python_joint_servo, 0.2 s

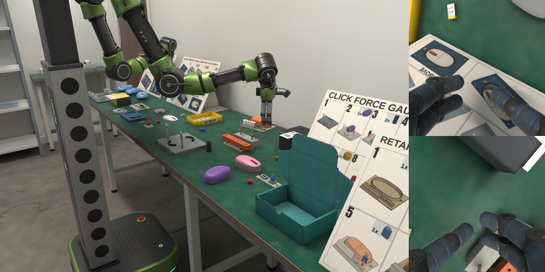R joints 34 17 86 38 -90 111, 540 -450 98, 0 -1 -100, -77 -64 1, 7, tips 0 -12 146, 12 11 147, -12 11 147. L joints 14 9 104 -12 -112 -94, 508 282 132, 13 -46 -88, -23 85 -48, 28, tips 0 23 145, 12 -22 146, -12 -22 146. Torso joints 687. Base. Camera -295 -1385 505, 47 81 -35, 85 -52 -5
right.servo_j([0.594, 0.298, 1.504, 0.660, -1.572, 1.930])
right.gripper.move(0.007)
right.move_thumb(0.000, -0.012, 0.146)
right.move_index(0.012, 0.011, 0.147)
right.move_middle(-0.012, 0.011, 0.147)
left.servo_j([0.249, 0.153, 1.818, -0.212, -1.957, -1.635])
left.gripper.move(0.028)
left.move_thumb(0.000, 0.023, 0.145)
left.move_index(0.012, -0.022, 0.146)
left.move_middle(-0.012, -0.022, 0.146)
torso.move(0.687)
base.move(0.000, 0.000, 0.000)

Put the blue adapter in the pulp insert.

right.servo_j([0.738, 0.295, 1.523, 0.669, -1.636, 1.887])
right.gripper.move(0.006)
right.move_index(0.012, 0.012, 0.147)
right.move_middle(-0.012, 0.011, 0.146)
left.servo_j([0.249, 0.153, 1.817, -0.212, -1.956, -1.635])
left.move_index(0.012, -0.022, 0.147)
left.move_middle(-0.012, -0.022, 0.147)
